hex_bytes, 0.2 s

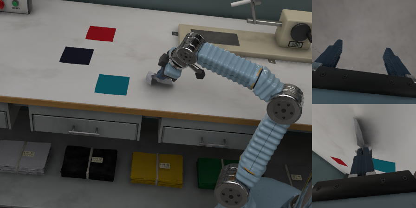R 111 853 1218, -30 82 50, -17 47 -87, 2. L 393 812 394, 0 100 0, 69 0 -72, 94. Camera 1768, 7 63 78, 99 -11 0

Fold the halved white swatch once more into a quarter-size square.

8648FE81B7228067F8F7A7FD803802800800800000
